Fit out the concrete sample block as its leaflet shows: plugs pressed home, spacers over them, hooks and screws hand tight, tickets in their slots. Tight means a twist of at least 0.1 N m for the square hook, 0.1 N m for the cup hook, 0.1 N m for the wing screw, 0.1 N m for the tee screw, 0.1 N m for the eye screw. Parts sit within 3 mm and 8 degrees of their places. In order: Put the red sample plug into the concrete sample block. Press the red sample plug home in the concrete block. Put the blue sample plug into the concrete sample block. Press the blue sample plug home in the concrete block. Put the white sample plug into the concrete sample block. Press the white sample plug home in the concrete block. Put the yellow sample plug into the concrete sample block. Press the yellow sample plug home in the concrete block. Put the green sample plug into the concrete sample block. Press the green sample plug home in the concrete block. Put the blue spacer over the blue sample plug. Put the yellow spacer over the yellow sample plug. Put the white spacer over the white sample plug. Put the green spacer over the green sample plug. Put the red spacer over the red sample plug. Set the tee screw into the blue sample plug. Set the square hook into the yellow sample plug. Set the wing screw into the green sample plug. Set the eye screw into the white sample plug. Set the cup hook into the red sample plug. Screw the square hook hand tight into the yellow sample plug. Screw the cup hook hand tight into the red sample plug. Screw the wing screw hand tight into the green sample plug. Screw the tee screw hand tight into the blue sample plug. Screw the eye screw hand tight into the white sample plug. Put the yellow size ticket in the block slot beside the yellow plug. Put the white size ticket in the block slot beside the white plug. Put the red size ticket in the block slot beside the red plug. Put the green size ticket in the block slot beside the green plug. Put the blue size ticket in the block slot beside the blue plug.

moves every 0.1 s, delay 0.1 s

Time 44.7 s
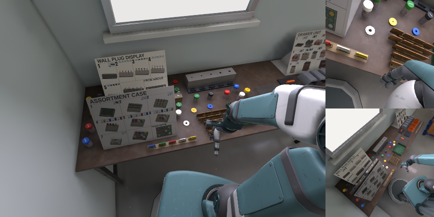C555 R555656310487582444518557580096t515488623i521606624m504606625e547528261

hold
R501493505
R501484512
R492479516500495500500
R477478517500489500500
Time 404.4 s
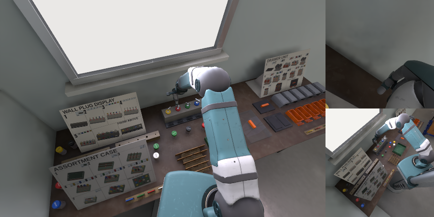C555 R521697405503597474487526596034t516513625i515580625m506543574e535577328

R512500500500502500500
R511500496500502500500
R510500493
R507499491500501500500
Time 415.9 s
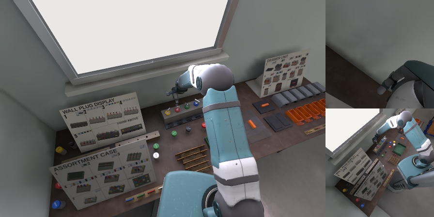C555 R520690402507598481480520596033t515514624i515580625m506543574e535568323

R508491478515483493500
R508493480514485492500
R506495484511489494500
R505497489508492495500
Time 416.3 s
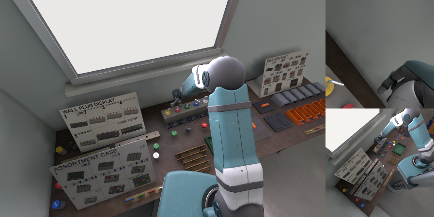C555 R523686394520598506459503591033t515514624i515580625m506543574e536559317

R503499494
R501500498
R500500500500500500500
hold
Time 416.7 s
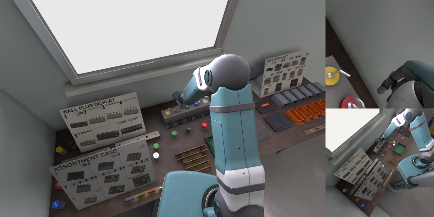C555 R524685392523597512454500589033t515514624i515580625m506543574e536558317

hold
R499502506496504502500
R498504512492508505500
R496507518488513507500
R495508521485516508500
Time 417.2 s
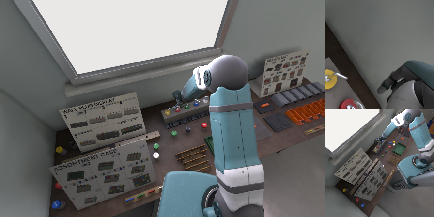C555 R524687395518598502462505592033t515514624i515580625m506543574e536562320

R494508521485517507500
R495508520486516506500
R497515513490512504500
R500523506495507502500
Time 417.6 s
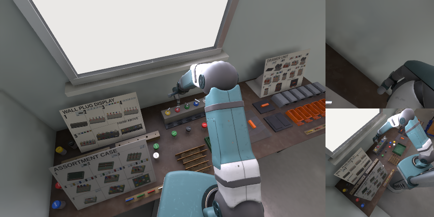C555 R521691403506597477483523596033t515514624i515580625m506543574e535573326

R501525501
R501521499500501500500
R501514499
R500508500
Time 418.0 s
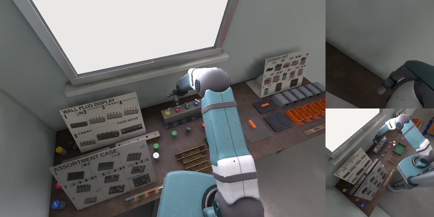C555 R521700403503597474487526596033t515514624i515580625m506543574e535579329

R500505500
R500506499
R500506499
hold
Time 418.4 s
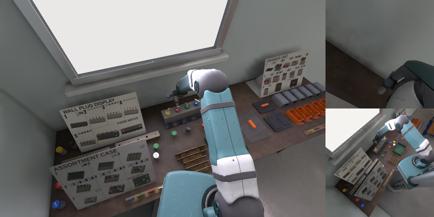C555 R521701404503596474487526596035t515511624i515580625m506543574e535580330

Rt500503501
hold
R500504498
R500499498t501504500
R501493499
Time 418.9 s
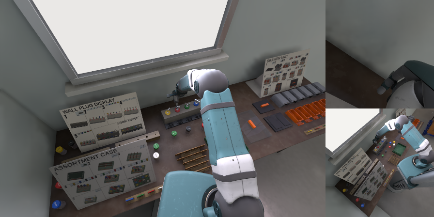C555 R521701404503596473487527595034t515512625i515580625m506543574e535580330

R502489500
R504488500t500499500
R505492500500501500500
R506497499
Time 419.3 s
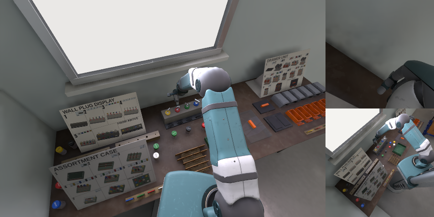C555 R522697404503597474487526596032t515515624i515580625m506543574e536576328

R508500497500501500500t500499500
R509500494500502500500
R506500491
R503500490
